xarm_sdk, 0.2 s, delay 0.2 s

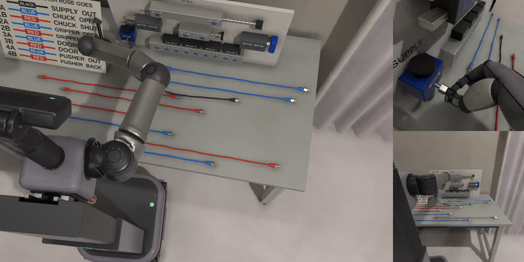R 566 -65 891, 54 8 -84, -13 -98 -17, 1, tips 14 30 104, 13 49 105, 6 38 53, -9 36 46. Base. Camera -178 -425 2281, 30 4 -95, 9 -100 -2
arm.set_servo_cartesian([565.8, -64.8, 890.9, -168.3, -30.9, -13.4])
arm.set_gripper_position(11)
arm.move_thumb(13.6, 29.9, 104.2)
arm.move_index(13.2, 49.1, 105.1)
arm.move_middle(5.6, 37.9, 52.7)
arm.move_ring(-9.1, 36.4, 46.4)
base.move(0.0, 0.0, 0.0)

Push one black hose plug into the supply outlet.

arm.set_servo_cartesian([569.1, -65.0, 890.8, -168.3, -30.9, -13.5])
arm.set_gripper_position(0)
arm.move_thumb(18.3, 62.0, 87.1)
arm.move_index(20.2, 18.2, 87.2)
arm.move_ring(-9.2, 36.4, 46.3)
base.move(0.1, 0.0, 0.0)
